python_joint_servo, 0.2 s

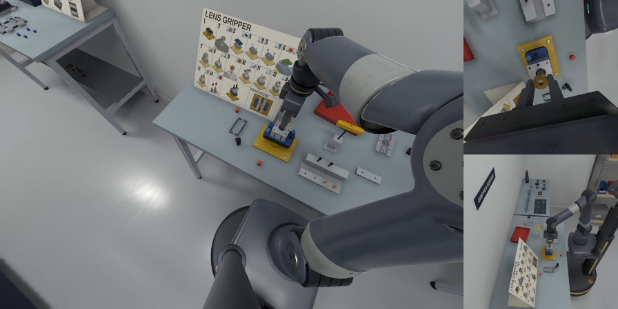R joints -32 16 91 0 73 122, 385 205 164, -1 0 -100, -100 0 1, 29. Torso joints 457. Base. Head 30 64. Camera -6 185 611, 38 22 -90, 50 -87 0
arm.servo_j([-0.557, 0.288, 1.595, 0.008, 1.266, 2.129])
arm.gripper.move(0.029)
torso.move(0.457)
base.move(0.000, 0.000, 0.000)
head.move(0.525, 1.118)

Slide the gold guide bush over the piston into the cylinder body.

arm.servo_j([-0.559, 0.293, 1.602, 0.006, 1.253, 2.132])
arm.gripper.move(0.023)
head.move(0.523, 1.117)
